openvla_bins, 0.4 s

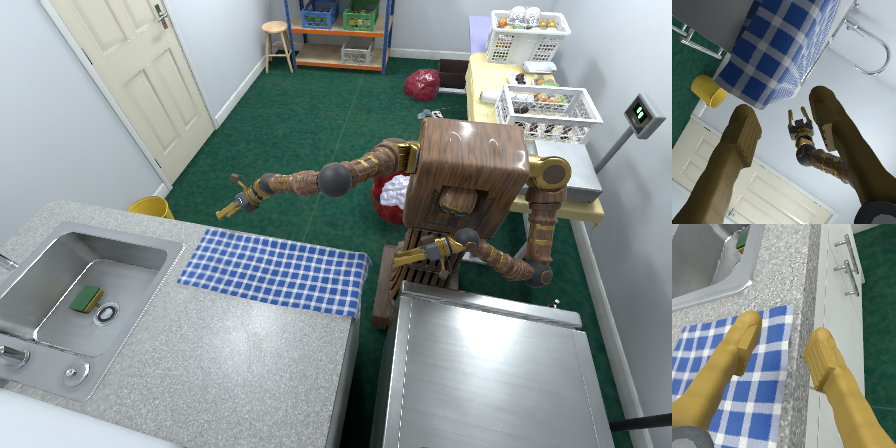R -393 -37 1086, -84 47 28, 23 -16 96, 36. L 200 112 969, -93 30 22, -18 15 -97, 40. Camera 1796, -4 -61 -79

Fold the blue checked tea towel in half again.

149 116 107 159 156 103 104 138 118 102 161 125 127 117
